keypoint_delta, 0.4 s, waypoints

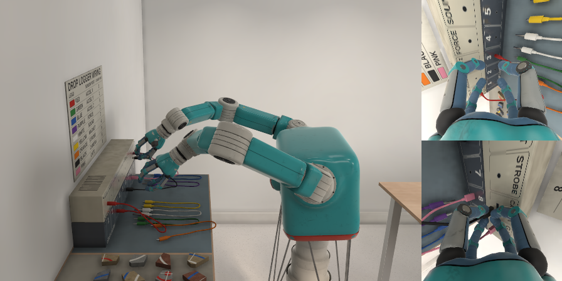R -279 514 1473, -73 69 -1, -50 -51 70, 7, tips 0 -16 122, 7 0 117, 0 5 116, -17 0 122. L -207 514 1203, -77 64 -2, 44 54 72, 35, tips 0 24 123, 24 0 123, 0 -25 123, -24 0 123. Base. Camera 650, 0 29 96, 100 -2 0

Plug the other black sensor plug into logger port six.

R487502492497497518504502506t499513493i491500495m500493495r524502485 L500500500499499497502503504t500499500i499500499m500501500r500500500 B500500500
